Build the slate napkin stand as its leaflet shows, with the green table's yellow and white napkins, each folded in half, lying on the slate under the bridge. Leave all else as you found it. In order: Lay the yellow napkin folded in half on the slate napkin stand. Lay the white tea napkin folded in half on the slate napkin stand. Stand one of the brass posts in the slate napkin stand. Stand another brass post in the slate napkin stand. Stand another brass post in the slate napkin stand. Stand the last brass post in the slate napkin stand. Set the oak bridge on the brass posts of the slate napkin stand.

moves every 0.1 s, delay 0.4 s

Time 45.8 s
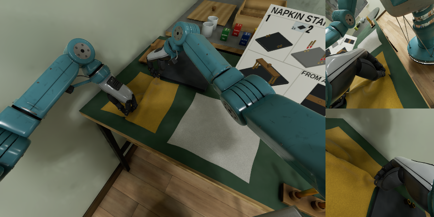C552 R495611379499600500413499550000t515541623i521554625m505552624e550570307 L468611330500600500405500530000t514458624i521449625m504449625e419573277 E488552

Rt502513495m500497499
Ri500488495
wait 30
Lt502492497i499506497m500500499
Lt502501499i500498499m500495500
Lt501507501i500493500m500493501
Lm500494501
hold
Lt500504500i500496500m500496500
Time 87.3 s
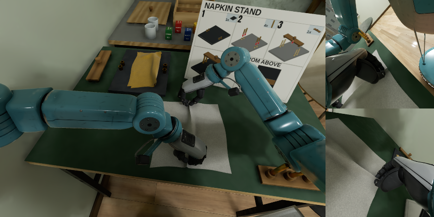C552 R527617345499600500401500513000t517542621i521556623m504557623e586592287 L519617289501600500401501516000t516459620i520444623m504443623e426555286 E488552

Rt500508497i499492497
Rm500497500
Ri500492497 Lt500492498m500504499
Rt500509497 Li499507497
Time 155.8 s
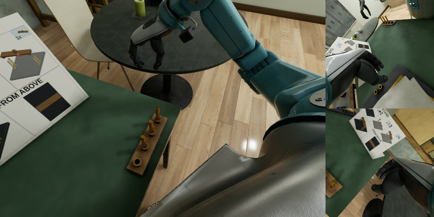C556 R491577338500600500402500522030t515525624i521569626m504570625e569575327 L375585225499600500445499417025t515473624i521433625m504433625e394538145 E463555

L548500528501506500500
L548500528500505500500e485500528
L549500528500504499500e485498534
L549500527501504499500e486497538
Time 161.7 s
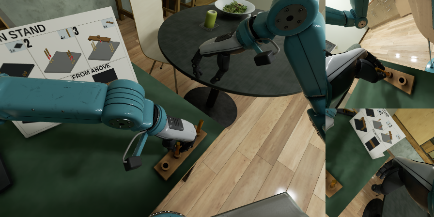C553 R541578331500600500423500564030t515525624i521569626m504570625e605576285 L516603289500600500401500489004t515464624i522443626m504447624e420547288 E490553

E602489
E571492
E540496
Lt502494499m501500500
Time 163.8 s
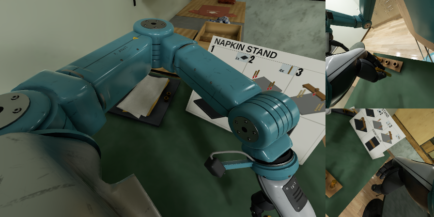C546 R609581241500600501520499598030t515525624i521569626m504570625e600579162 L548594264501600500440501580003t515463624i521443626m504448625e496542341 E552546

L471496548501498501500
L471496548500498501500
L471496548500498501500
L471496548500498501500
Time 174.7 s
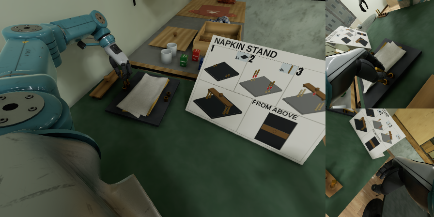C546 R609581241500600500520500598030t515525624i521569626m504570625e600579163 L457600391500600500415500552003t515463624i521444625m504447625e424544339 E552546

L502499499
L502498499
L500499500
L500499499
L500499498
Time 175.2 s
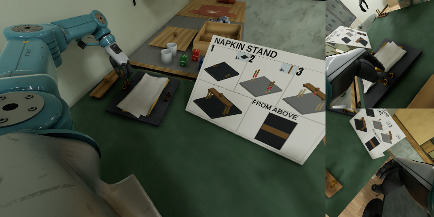C546 R609581241500600500520500598030t515525624i521569626m504570625e600579163 L458600391500600500415500552003t515463624i521444625m504447625e425544339 E552546

hold
L500500499
L500501500
L500502500
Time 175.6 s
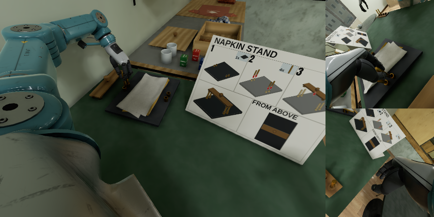C546 R609581241500600500520500598030t515525624i521569626m504570625e600579163 L458600391500600500415500552003t515463624i521444625m504447625e424544339 E552546

L500502500
L500502500
hold
hold
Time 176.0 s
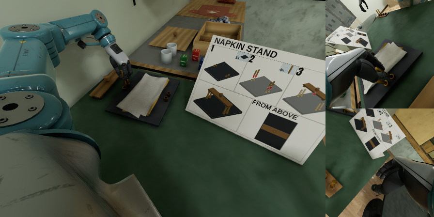C546 R609581241500600500520500598030t515525624i521569626m504570625e600579163 L458600390500600500415500552003t515463624i521444625m504447625e424544339 E552546

L500501500
L500500499t502491497
hold
L499499499
L498498499
L498499499
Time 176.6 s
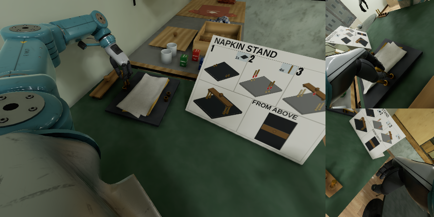C546 R609581241500600500520500598030t515525624i521569626m504570625e600579163 L458600390500600500415500552003t515463624i521444625m504447625e424544339 E552546

L499501499
L500502500
L500502500
L500502500
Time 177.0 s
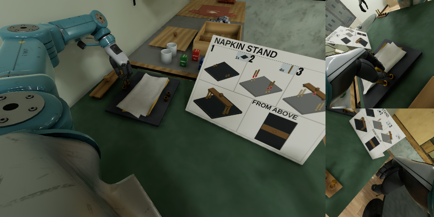C546 R609581241500600500520500598030t515525624i521569626m504570625e600579163 L458600390500600500415500552003t515463624i521444625m504447625e423544338 E552546

hold
L501501501
L500500501
L498500500
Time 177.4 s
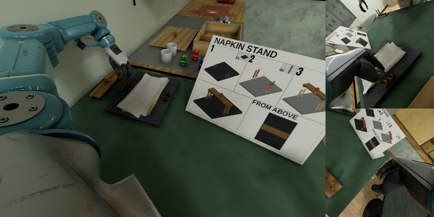C546 R609581241500600500520500598030t515525624i521569626m504570625e600579163 L458600390500600500415500552003t515463624i521444625m504447625e423544339 E552546

L498500500
L499498500
L499499501
hold
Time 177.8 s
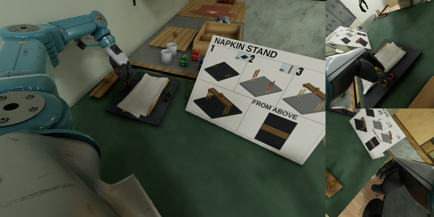C546 R609581241500600500520500598030t515525624i521569626m504570625e600579163 L458600390500600500415500552003t515463624i521444625m504447625e423544339 E552546

L500502500
hold
L500502500
L500502500
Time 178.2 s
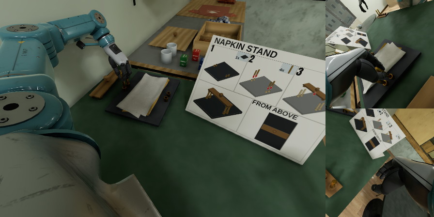C546 R609581241500600500520500598030t515525624i521569626m504570625e600579163 L457600390500600500415500552003t515463624i521444625m504447625e423544338 E552546

L500502500
hold
hold
hold
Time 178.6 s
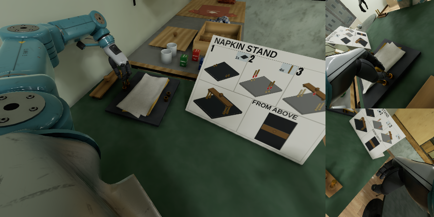C546 R609581241500600500520500598030t515525624i521569626m504570625e600579163 L457600390500600500415500552003t515463624i521444625m504447625e423544339 E552546

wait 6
L500501500
hold
hold
hold
L499501501
L498500502
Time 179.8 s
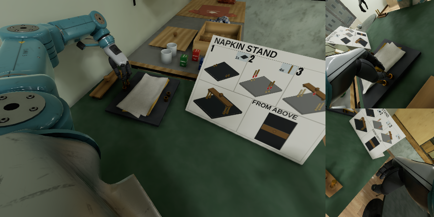C546 R609581241500600500520500598030t515525624i521569626m504570625e600579163 L457600390500600500415500552003t515463624i521444625m504447625e423544339 E552546

L499500502
L501499501
L501498501
L500500501
hold
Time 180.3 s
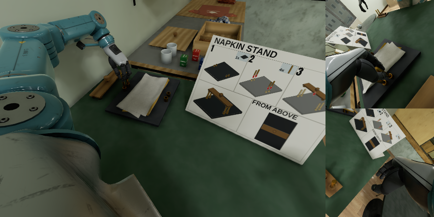C546 R609581241500600500520500598030t515525624i521569626m504570625e600579163 L457600390500600500415500552003t515463624i521444625m504447625e423544339 E552546

L500502500
hold
L500502500
hold
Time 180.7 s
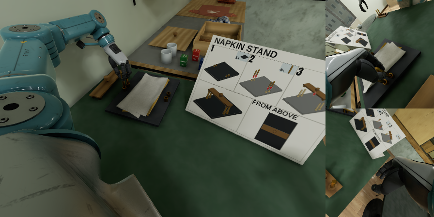C546 R609581241500600500520500598030t515525624i521569626m504570625e600579163 L457600390500600500415500552003t515463624i521444625m504447625e424544339 E552546

L500501500
L500500502
hold
L501499501
L501498501
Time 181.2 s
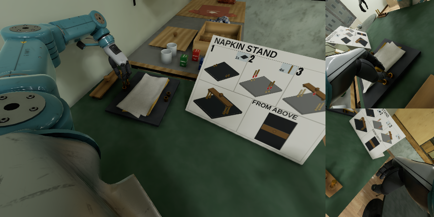C546 R609581241500600500520500598030t515525624i521569626m504570625e600579163 L457600391500600500415500552003t515463624i521444625m504447625e424544339 E552546

L501499501
L502499500
hold
hold
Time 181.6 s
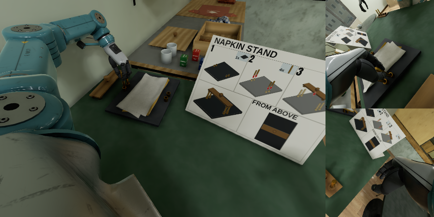C546 R609581241500600500520500598030t515525624i521569626m504570625e600579163 L457600391500600500415500552003t515463624i521444625m504447625e424544339 E552546

L500500500
L500501500
L500502500
L500502500t502492498m500502499
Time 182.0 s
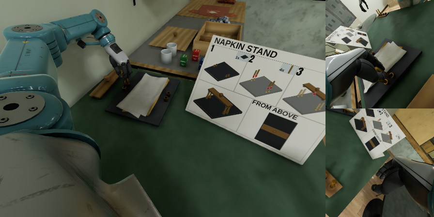C546 R609581241500600500520500598030t515525624i521569626m504570625e600579163 L457600391500600500415500552003t515463624i521444625m504447625e425544339 E552546

L500502500
hold
hold
L500501501
L501500501
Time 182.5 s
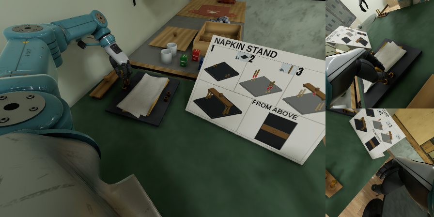C546 R609581241500600500520500598030t515525624i521569626m504570625e600579163 L457600391500600500415500552003t515463624i521444625m504447624e425544340 E552546

L501500500
L501499499
L501498499
L501499500
L501501500
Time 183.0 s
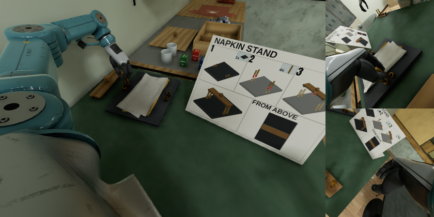C546 R609581241500600500520500598030t515525624i521569626m504570625e600579163 L458600391500600500415500552003t515463624i521444625m504448624e425544340 E552546

L500502500
L500502500
L500502500
hold
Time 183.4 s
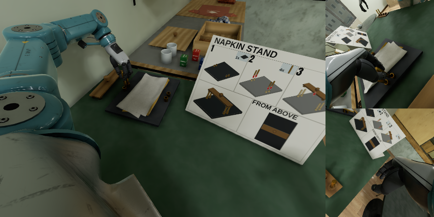C546 R609581241500600500520500598030t515525624i521569626m504570625e600579163 L458600391500600500415500552003t516464624i521444625m504448624e425544339 E552546

L499501500
L500500499
hold
L501499500
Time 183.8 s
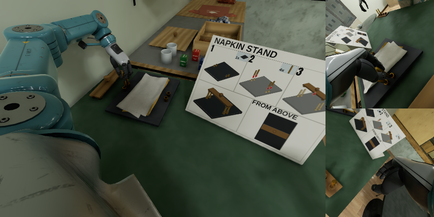C546 R609581241500600500520500598030t515525624i521569626m504570625e600579163 L458600391500600500415500552003t516464624i521444625m504448624e425544340 E552546

L501498499
L501499498
L500501499
Lt500491497
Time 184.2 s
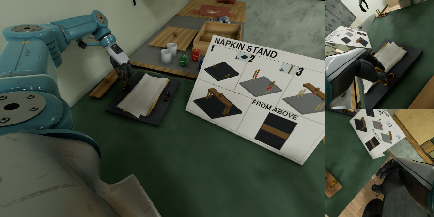C546 R609581241500600500520500598030t515525624i521569626m504570625e600579163 L458600391500600500415500552003t516464624i521444625m504448624e424544339 E552546

L500501500
L500502500
hold
L500501500
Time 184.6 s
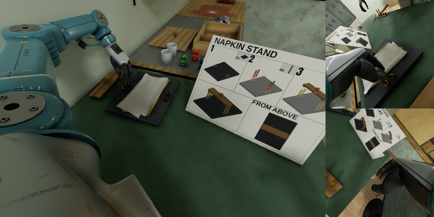C546 R609581241500600500520500598030t515525624i521569626m504570625e600579163 L458600390500600500415500552003t516464624i521444625m504448624e424544339 E552546

L500500500
L500499499
hold
L499499499
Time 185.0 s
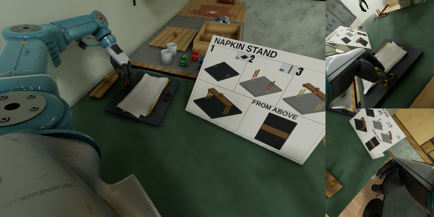C546 R609581241500600500520500598030t515525624i521569626m504570625e600579163 L458600390500600500415500552003t515463624i521444625m504448624e424544339 E552546

L499498498
hold
hold
hold
L500493500
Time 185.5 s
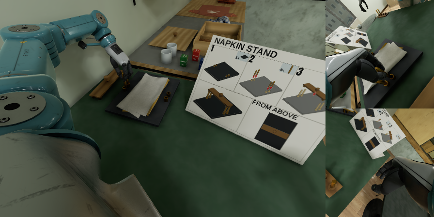C546 R609581241500600500520500598030t515525624i521569626m504570625e600579163 L458600390500600500415500552003t515463624i521444625m504448624e423544339 E552546

L500487500
L499490500
hold
hold
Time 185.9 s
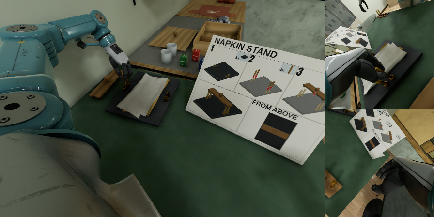C546 R609581241500600500520500598030t515525624i521569626m504570625e600579163 L458600390500600500415500552003t515463624i521444625m504448624e423544338 E552546

hold
hold
hold
L499499501
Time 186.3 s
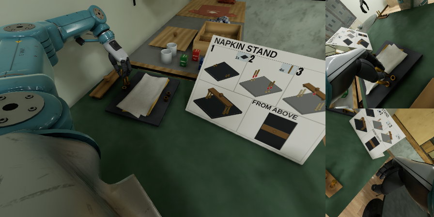C546 R609581241500600500520500598030t515525624i521569626m504570625e600579163 L458596390500600500415500552003t515463624i521444625m504448624e423543338 E552546

L498499502
L498500502
L499500501
hold
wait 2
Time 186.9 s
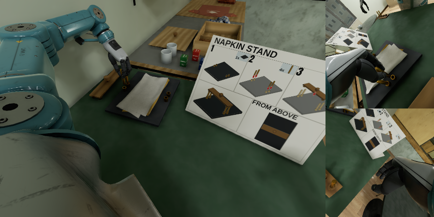C546 R609581241500600500520500598030t515525624i521569626m504570625e600579163 L457596390500600500415500552003t515463624i521444625m504448624e423543338 E552546

L499501501
L499503501
L499505501
L499505501
L499505501
L499506500
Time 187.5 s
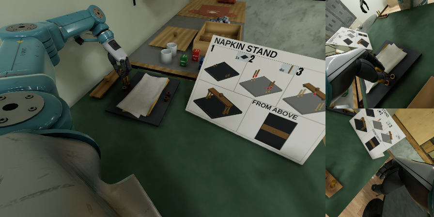C546 R609581241500600500520500598030t515525624i521569626m504570625e600579163 L457596390500600500415500552003t515463624i521444625m504448624e423543339 E552546

L500506500
L500506500
L500506500
L500506500
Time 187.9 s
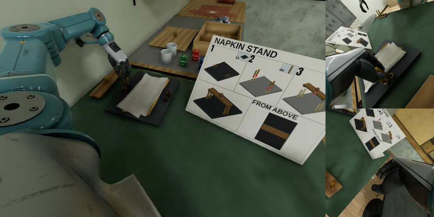C546 R609581241500600500520500598030t515525624i521569626m504570625e600579163 L457599391500600500415500552003t515463624i521444625m504448624e424544339 E552546

L500499500
hold
hold
L500500500
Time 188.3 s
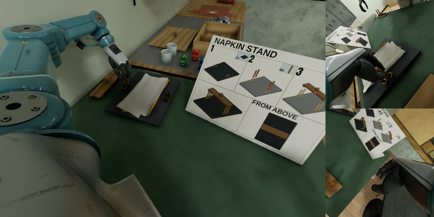C546 R609581241500600500520499598030t515525624i521569626m504570625e600579163 L457601391500600500415500552003t515463624i521444625m504448624e424544339 E552546

Lt502492498
hold
L500500500
L500501500
hold
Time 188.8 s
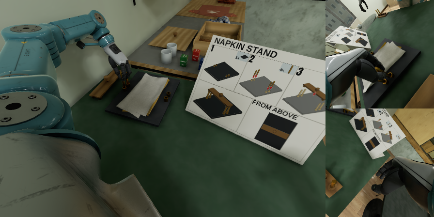C546 R609581241500600500520500598030t515525624i521569626m504570625e600579163 L457600391500600500415500552003t515463624i521444625m504448624e424544339 E552546

L500502500
hold
hold
L500501500
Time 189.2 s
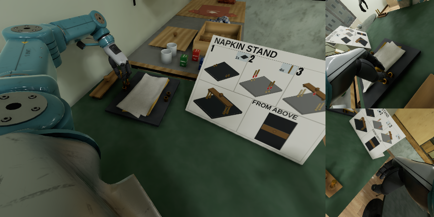C546 R609581241500600500520500598030t515525624i521569626m504570625e600579163 L457601391500600500415500552003t515464624i521444625m504448624e424544339 E552546

L500500500
L499499500
hold
L500499501
L501498502
L501499501
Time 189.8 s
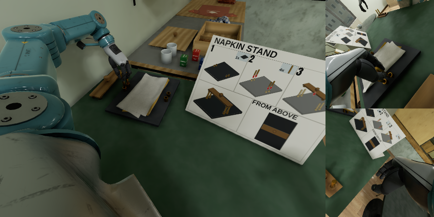C546 R609581241500600500520500598030t515525624i521569626m504570625e600579163 L457601391500600500415500552003t515464624i521444625m504448624e424544339 E552546

hold
L500501500
L500502500
L500502500
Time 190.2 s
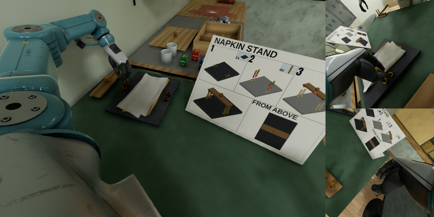C546 R609581241500600500520500598030t515525624i521569626m504570625e600579163 L457600391500600500415500552003t515464624i521444625m504448624e425544339 E552546

L500502500
L499502500
L500501499
L501500499
hold
